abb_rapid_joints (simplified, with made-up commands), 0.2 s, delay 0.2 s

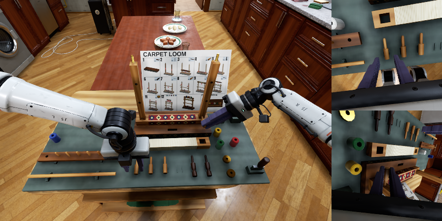R joints 50 39 -55 65 -75 75 8, 527 -168 94, -4 71 -71, 0 71 71, 15. L joints 94 27 -123 114 -100 60 90, 359 112 65, 0 0 -100, 4 -100 0, 40. Torso joints 407. Base. Head 0 49. Camera 147 0 613, 66 0 -75, 0 -100 0
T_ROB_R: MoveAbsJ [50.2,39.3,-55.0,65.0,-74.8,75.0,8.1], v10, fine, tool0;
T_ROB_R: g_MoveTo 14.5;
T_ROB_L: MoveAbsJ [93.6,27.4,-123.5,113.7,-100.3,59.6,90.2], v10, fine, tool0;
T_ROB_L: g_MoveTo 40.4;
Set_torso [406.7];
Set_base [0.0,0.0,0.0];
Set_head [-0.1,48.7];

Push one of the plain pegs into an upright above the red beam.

T_ROB_R: MoveAbsJ [53.1,35.5,-55.3,57.3,-74.9,77.2,5.3], v200, fine, tool0;
T_ROB_R: g_MoveTo 28.5;
T_ROB_L: MoveAbsJ [90.8,25.6,-125.9,110.9,-103.2,56.7,90.6], v80, fine, tool0;
Set_torso [404.9];
